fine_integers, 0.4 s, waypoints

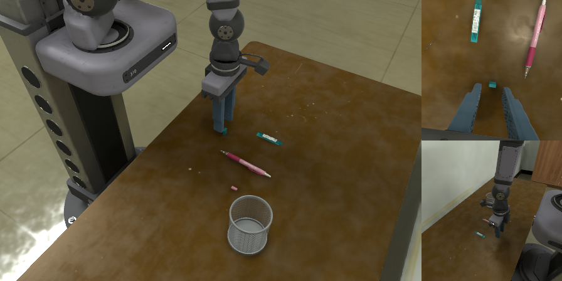R 303 111 499, 1 0 -100, 0 -100 0, 36. Camera 611 -457 1145, -35 57 -74, 85 53 0
30298,11053,49934,-31406,53,-130,3625

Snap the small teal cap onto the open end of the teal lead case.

30122,10949,47734,-31419,1,-1,3405
